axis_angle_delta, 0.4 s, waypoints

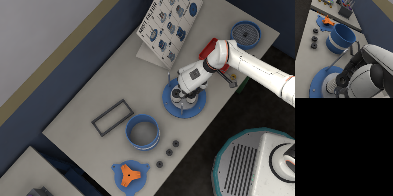R 539 -157 987, 0 0 -100, 79 62 0, 19, tips 22 40 176, 21 96 178, 9 64 89, -15 61 79, -31 60 72. Camera 474 298 2308, 18 -27 -95, -95 -29 -9

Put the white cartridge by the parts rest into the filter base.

position: 0.0 -0.2 -0.2; gripper: 0.4; thumb: 0.0 1.9 -0.6; index: 0.3 -2.2 -0.6; middle: 0.0 0.0 0.0; ring: 0.0 0.1 0.0; little: 0.1 -0.1 0.1
